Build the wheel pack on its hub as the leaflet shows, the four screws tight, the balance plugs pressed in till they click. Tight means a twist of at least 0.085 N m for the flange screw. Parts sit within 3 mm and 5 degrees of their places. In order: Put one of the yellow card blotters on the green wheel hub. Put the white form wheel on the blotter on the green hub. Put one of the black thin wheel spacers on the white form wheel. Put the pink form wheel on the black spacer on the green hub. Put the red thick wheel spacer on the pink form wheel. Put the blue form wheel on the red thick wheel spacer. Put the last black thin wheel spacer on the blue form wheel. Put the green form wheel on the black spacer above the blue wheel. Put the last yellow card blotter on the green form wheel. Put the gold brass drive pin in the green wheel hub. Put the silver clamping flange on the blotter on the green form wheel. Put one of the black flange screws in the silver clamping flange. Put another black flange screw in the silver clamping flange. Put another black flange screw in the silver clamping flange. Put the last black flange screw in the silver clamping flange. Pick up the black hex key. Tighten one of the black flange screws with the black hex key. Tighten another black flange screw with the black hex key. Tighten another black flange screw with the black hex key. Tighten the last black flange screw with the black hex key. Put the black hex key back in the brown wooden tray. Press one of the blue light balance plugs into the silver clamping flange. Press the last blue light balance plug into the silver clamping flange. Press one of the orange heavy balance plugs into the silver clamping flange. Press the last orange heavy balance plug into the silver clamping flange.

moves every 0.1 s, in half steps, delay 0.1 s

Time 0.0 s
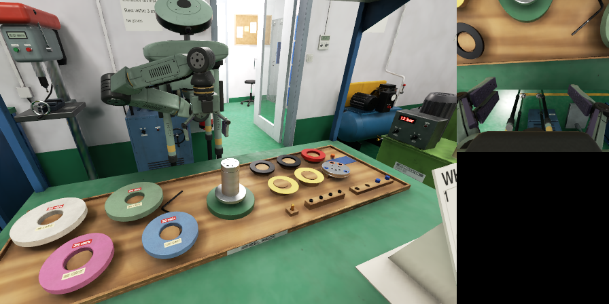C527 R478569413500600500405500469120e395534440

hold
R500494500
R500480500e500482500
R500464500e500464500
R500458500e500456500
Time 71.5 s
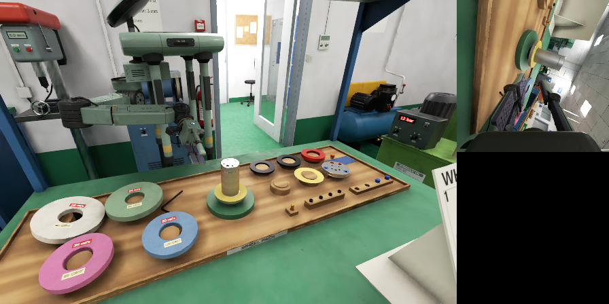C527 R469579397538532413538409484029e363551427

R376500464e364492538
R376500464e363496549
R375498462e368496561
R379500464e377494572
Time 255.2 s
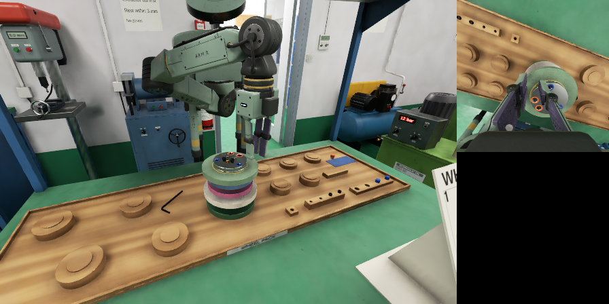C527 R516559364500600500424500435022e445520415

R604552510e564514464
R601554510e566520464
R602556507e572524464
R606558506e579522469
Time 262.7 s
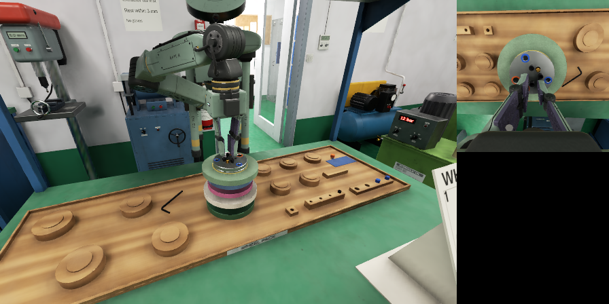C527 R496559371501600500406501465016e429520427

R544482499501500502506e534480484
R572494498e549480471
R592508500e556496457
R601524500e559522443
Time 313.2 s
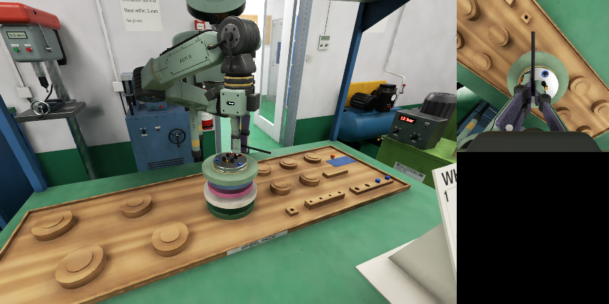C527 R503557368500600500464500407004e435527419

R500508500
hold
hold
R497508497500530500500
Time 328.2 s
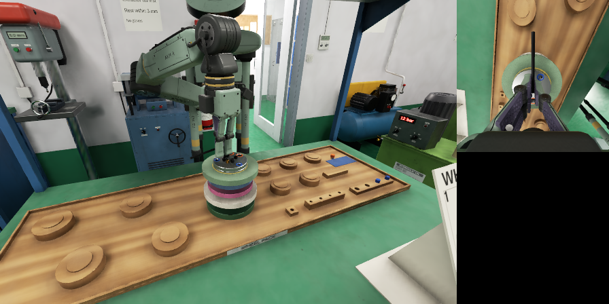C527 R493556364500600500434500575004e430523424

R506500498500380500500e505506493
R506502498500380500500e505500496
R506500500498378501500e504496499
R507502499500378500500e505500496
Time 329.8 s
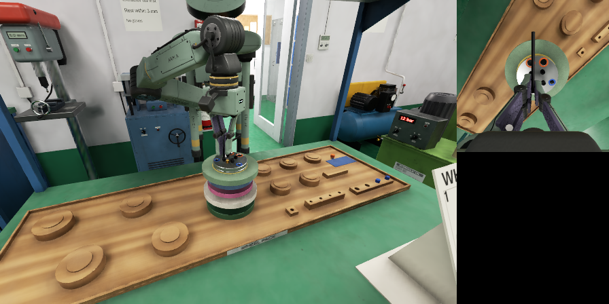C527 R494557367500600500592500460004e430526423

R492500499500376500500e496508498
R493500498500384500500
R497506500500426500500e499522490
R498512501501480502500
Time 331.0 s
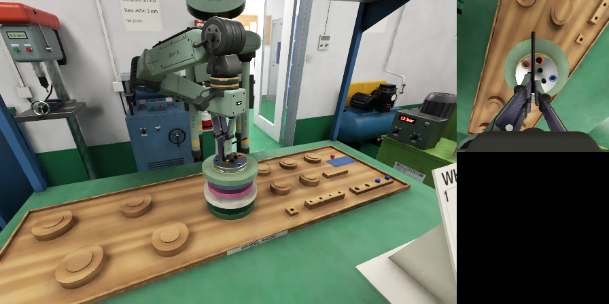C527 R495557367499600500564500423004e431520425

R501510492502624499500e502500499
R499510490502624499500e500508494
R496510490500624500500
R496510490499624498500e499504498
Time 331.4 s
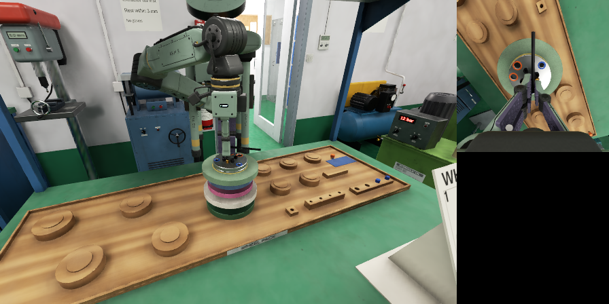C527 R495557365500600500481500402004e432518426

R496510490497626500500e499508496
R496510490498624501500e499508496
R495510494500626500500e497504500
R493508498500626500500e495502504
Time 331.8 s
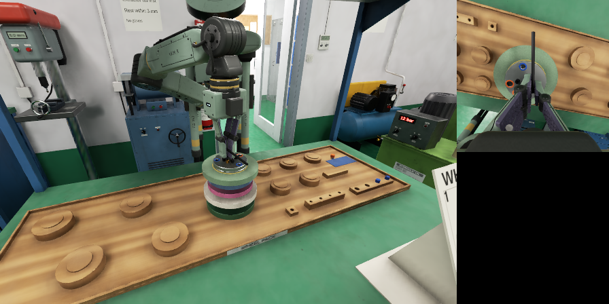C527 R495558364500600500411499454004e432518425

R492508499500624500500e494500505
R492508499500626500500e494500505
R491508502500626500500e491508502
R493508504500626500500e492502507
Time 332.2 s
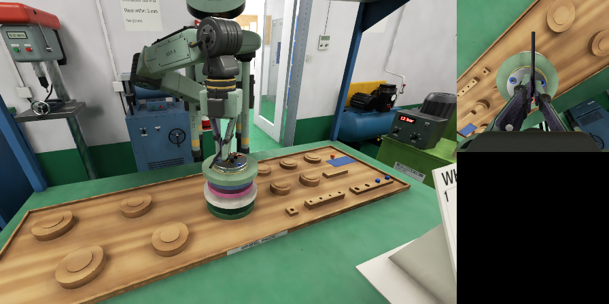C527 R493558364500600500408500540004e432518426

R495508504500626500500e495496507
R497508505500624500500e493506504
R500508506500622500500e495500504
R500508506500616500500e499482514
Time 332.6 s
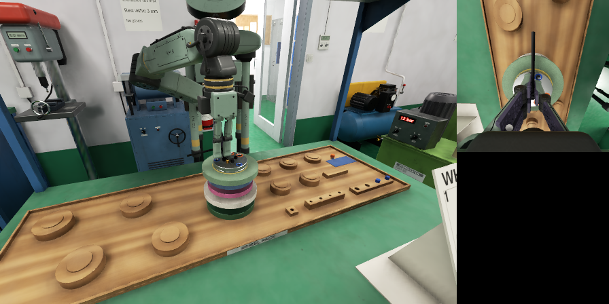C527 R492558365500600500475500597004e430518427

R503508503500574500500
R502508499500532500500
hold
hold
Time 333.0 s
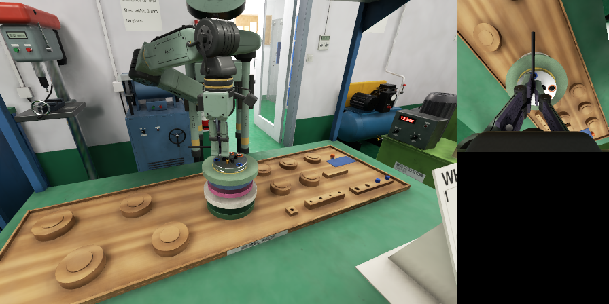C527 R492558366500600500518500598004e430515429

R503500497
R502494496500492500500
R502492493500452500500
R500496494500406500500e497530481
R500500494500384500500
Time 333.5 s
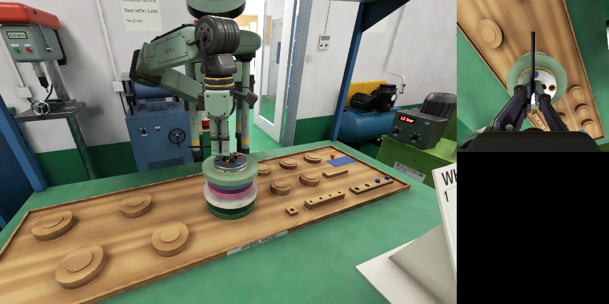C527 R492557365500600500504500600004e431516428

R503500495500380500500e500536476
R506500495500376500500
R506500495500376500500e504532478
R506502498500378500500e505510490
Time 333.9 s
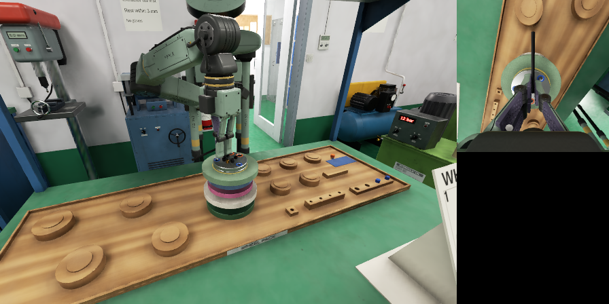C527 R493556364500600500426500567004e431524423

R507502499498380501500e505500496
R508500501498378501500e505500496
R507500502500376500500e505498496
R505500503500380500500e502504496
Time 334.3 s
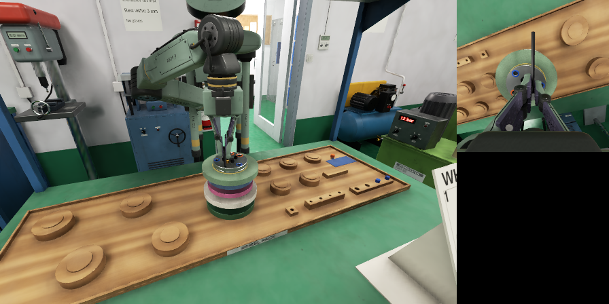C527 R494557364500600499401500483004e431526421

R504500505500378500500e501496502
R504500505500380500500e500500500
R502500506500378500500e498494504
R501500507500380500500e497504500
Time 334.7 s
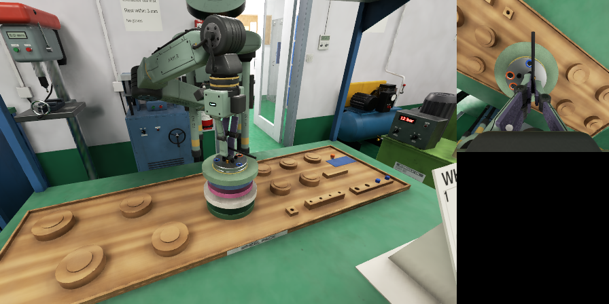C527 R495557365500600500451500413004e432526421

R499500508500378500500e498496504
R501500507500376500500e497502503
R498500507500378500500e497496505
R497500505500380500500e496504501
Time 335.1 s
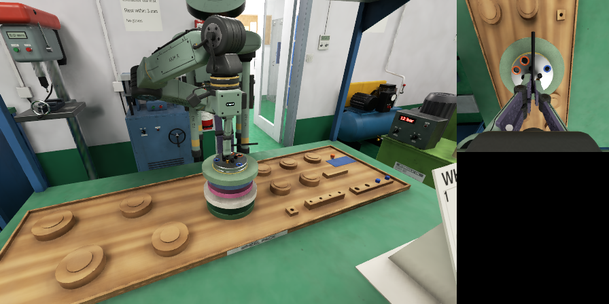C527 R495557366500600500538500407004e431526422

R494500505500378500500e495496507
R493500504500376500500e494504502
R491500502500376500500e495496507
R494500500500380500500e497500503
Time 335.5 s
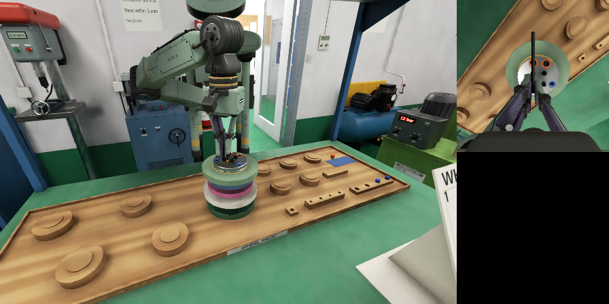C527 R494557367500600500596500471004e430526423

R493502498500386500500
R496506498500426500500
R499512498500480500500
R503510500500546500500e501484507
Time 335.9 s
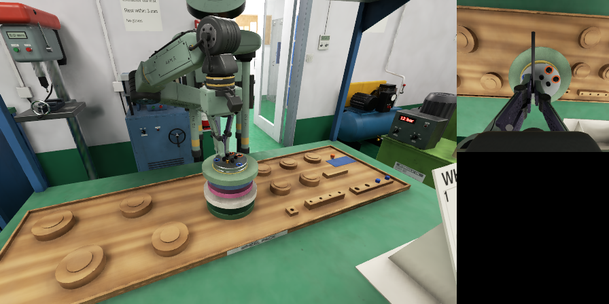C527 R493557367500600500590500544004e429530422

R507508499500596500500e502468514
R507508499501616502500e505464515
R509508498500622500500
R507508496500626500500
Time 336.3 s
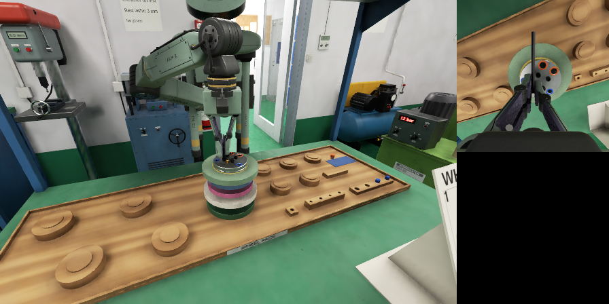C527 R494557367499600500600501492004e430524424

R506508495502626499500
R502508493500622497500e506472513
R502508490499626498500e502486506
R501508489500624500500e503502495
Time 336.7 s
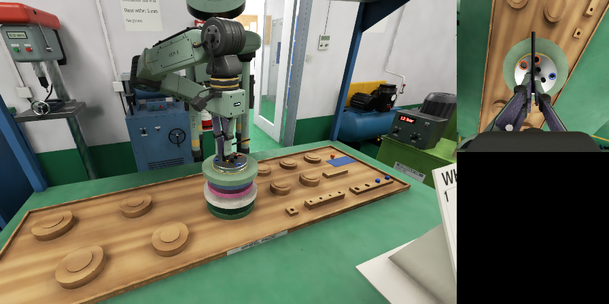C527 R495557366500600500555500417004e431518426

R502510487500624500500e505504493
R501510492500624500500e503502497
R500510494500622500500e500502500
R499510496499626498500e497508497
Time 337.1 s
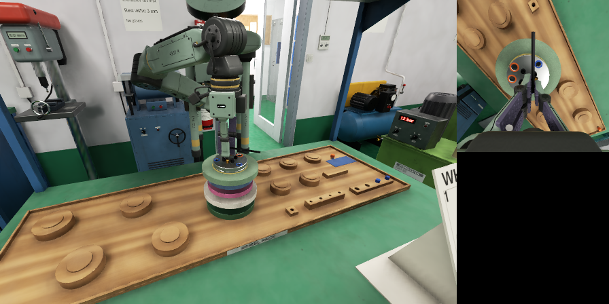C527 R495557365500600500470500405004e432518426

R496510495499624498500e496504501
R493510495499624498500e493506501
R492510497502624499500e495500504
R493510498502624499500e494504502
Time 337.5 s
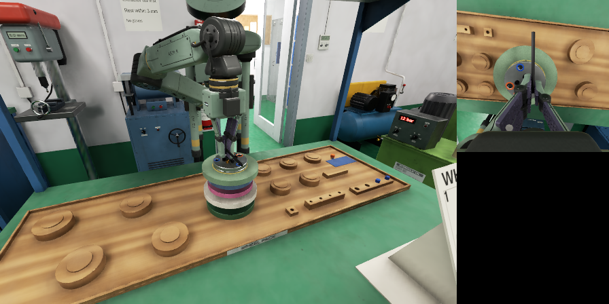C527 R494558364500600499406499465004e432518426

R493510498500628500500e494502505
R494510500498622501500e491508502
R494512502498622501500e492500507
R495512504500626500500e492498509
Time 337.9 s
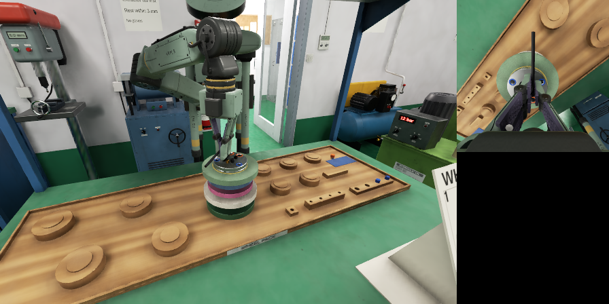C527 R493558364500600500414500550004e431518426

R495512504500626500500e491508505
R497512505500626500500
R498510504500616500500
R500510503498576501500
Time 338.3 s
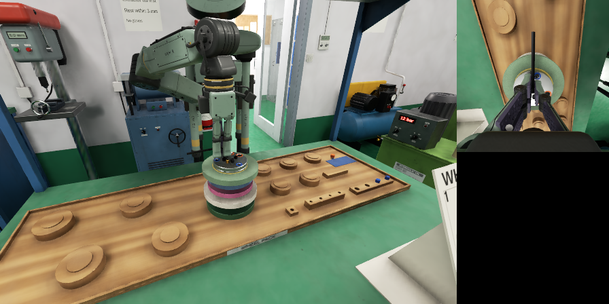C527 R492558365500600500486500599004e430517428

R500510500500528503500
R499510498501506502500
hold
hold
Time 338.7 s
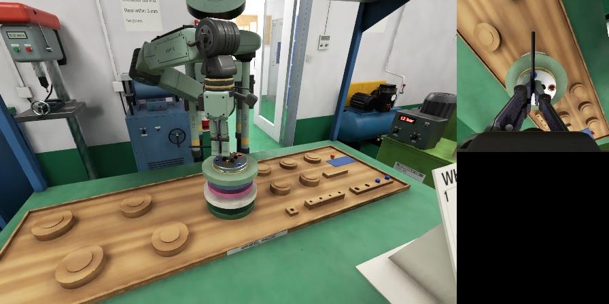C527 R492558366500600500518500598004e431515430

R499504498
R497496497500494500500e496516490
R499496496500452500500e495540476
R499496493500406500500
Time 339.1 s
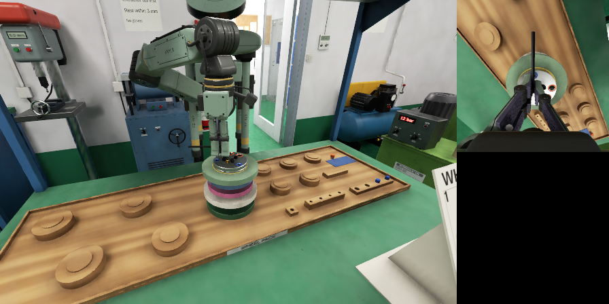C527 R492557365500600500513500599004e430516429

R502500493501384502500e503528479
R505500493501380502500
R506500495500378500500e506524482
R506502495500376500500e506526482
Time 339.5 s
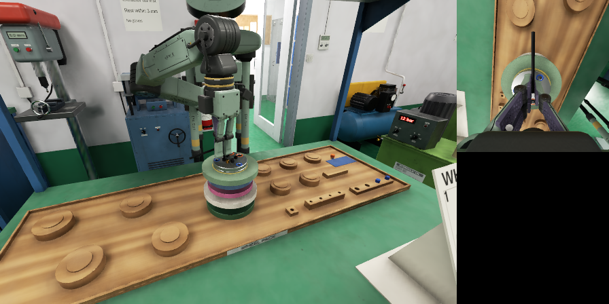C527 R492557364500600500435500576004e430524424

R506500495500378500500e506512489
R509500498500376500500e506494498
R508500501498380501500e505498496
R507500502498378501500e503494500
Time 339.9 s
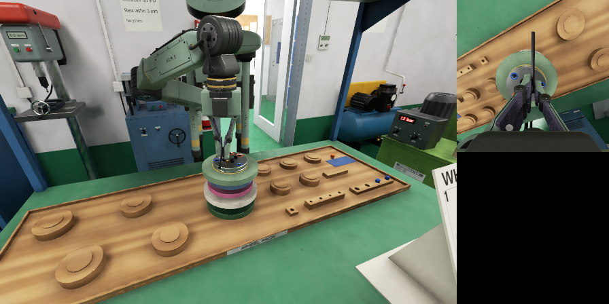C527 R494557364500600500400500496004e431526421

R505502503500380500500e502502499
R505500506500378500500e500500500
R504500507500378500500e497504500
R502500506500380500500e498494504
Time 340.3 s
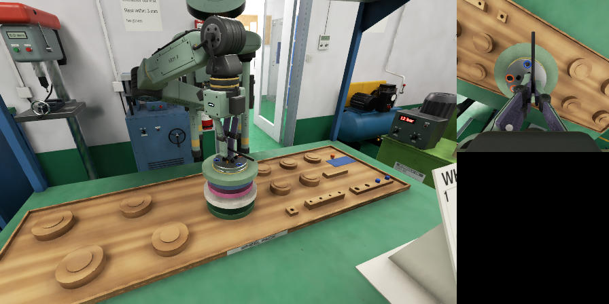C527 R495557364500600499441500419004e432526421

R501502507501378502500e498496504
R499500508501378502500e497504500
R498500507500380500500e494500505
R497500505500380500500e495500504
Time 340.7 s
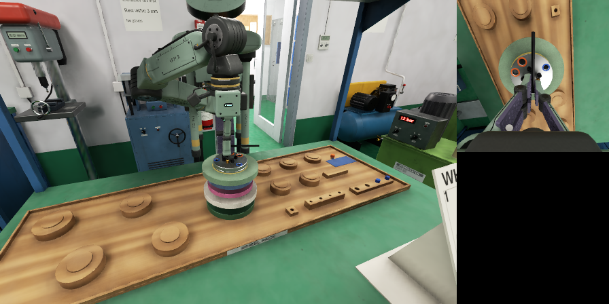C527 R495557366500600500515500401004e431526421

R497500505500378500500e497500503
R497500505502378499500e495500504
R493500504500376500500e495496507
R491500502500378500500e495502504
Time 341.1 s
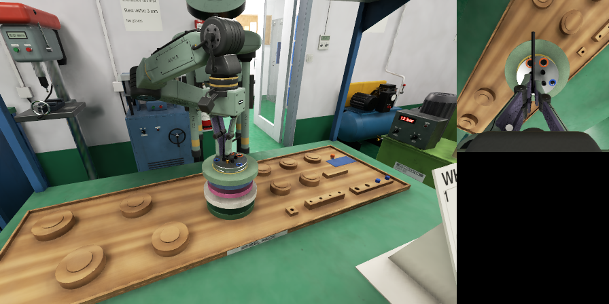C527 R494557367500600500591500459004e430526423

R492500499500376500500e495500504
R493502498501386502500e497508497
R494506500500430500500
R498512501500472500500
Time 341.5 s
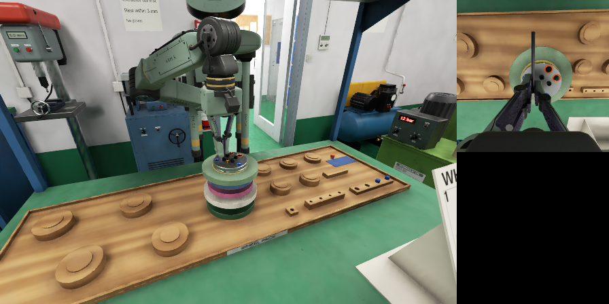C527 R493557367500600500591500541004e429527423

R500510500
hold
hold
R504510502503548500500e501486507
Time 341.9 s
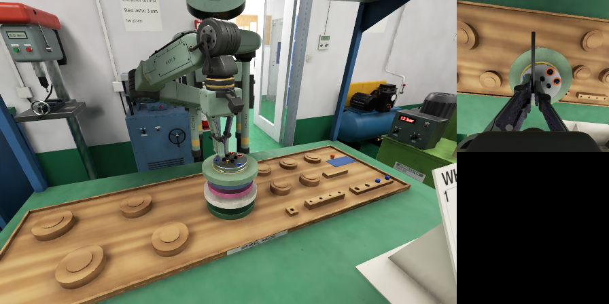C527 R493558367500600499589501546004e429528423

R507510502502596499500e502472514
R506510500500616500500e503468516
R506510498502614499500e505468515
R505510493502616499500e507464515
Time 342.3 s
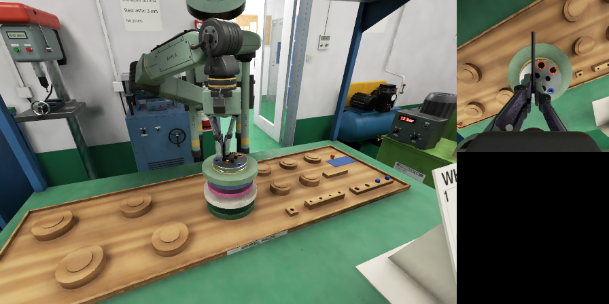C527 R494558367500600499599500483004e429523425

R505510493502618499500e507480505
R505510490500620500500e507492499
R505510490500616500500e505502493
R503510492500616500500e503502495
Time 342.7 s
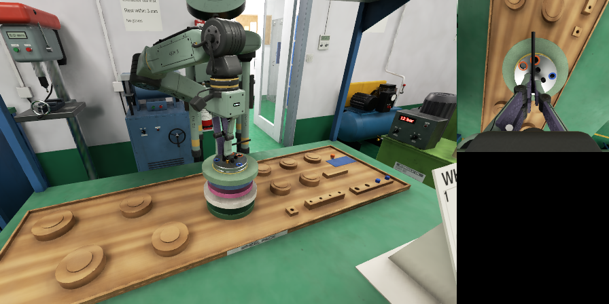C527 R495558366500600500553500415004e431518427

R502510493500616500500e502504496
R499510493500618500500e502502499
R498510491499618498500e499506498
R495510491499618498500e497504500
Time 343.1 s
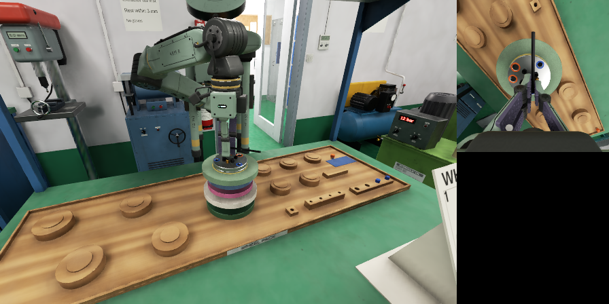C527 R495558365499600500472500404004e432518426

R494510490500618500500e497506497
R494512490500620500500e499502498
R493512492500616500500e497506500
R493510495499598498500e493510501
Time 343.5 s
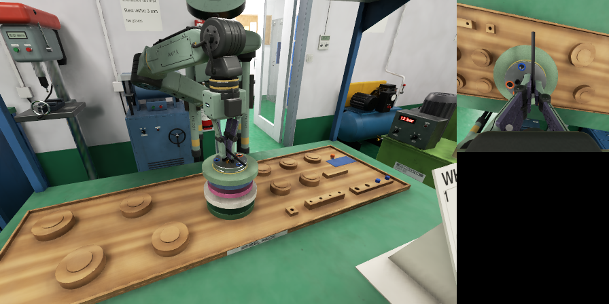C527 R494558364500600500409500457004e432518425

R493510498498582501500
R493510498498574501500
R493510498498572501500e493508501
R494512500500572500500
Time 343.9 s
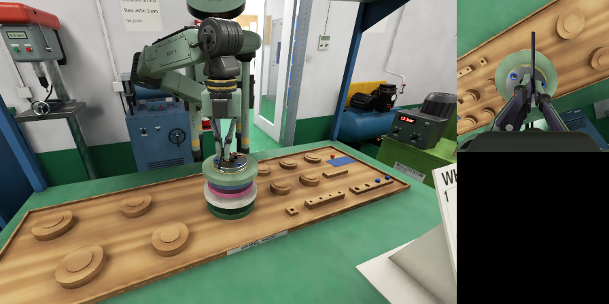C527 R493558364500600500401500515004e432517426

R494512500500572500500
R494512500500572500500e494508500
R496510501500570500500e494510500
R497510503500572500500
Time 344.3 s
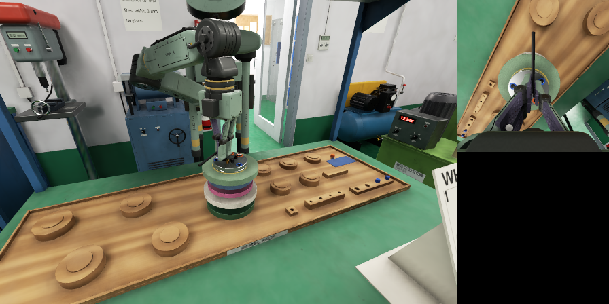C527 R493558364500600500421500562004e431518426

R497510503501572502500e495500504
R497510503501570502500e494508500
R498510504500572500500
R498510504500572500500e494502505
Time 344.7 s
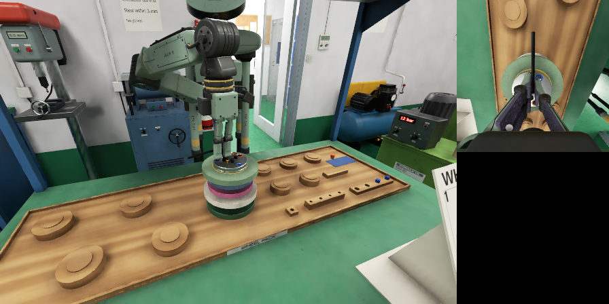C527 R492558365500600500461500592004e430518427

R500508503500572500500e496510498
R500508503501572502500
R500504503500570500500
R501504502500570500500
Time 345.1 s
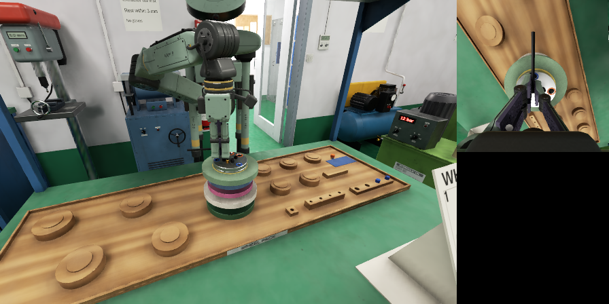C527 R492559366499600500511500599004e430518428

R501504502500568500500
R500500497500480500500e499506498
hold
hold
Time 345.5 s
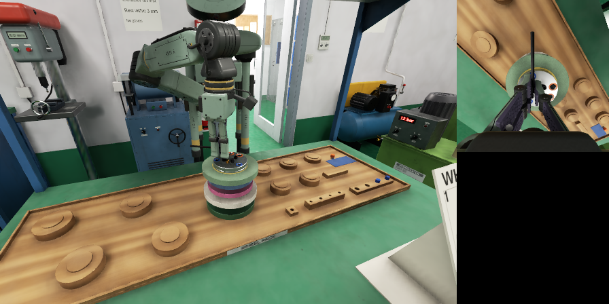C527 R492559366499600500522500597004e430516429

hold
hold
R500502500499506498500
R498500501499516498500
R498500501500522500500
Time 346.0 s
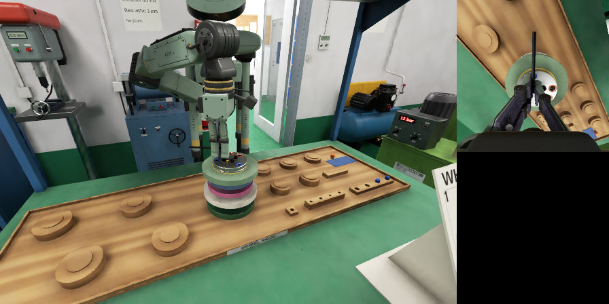C527 R492559366500600500523500597004e430517429

hold
hold
R500494500
R500490500
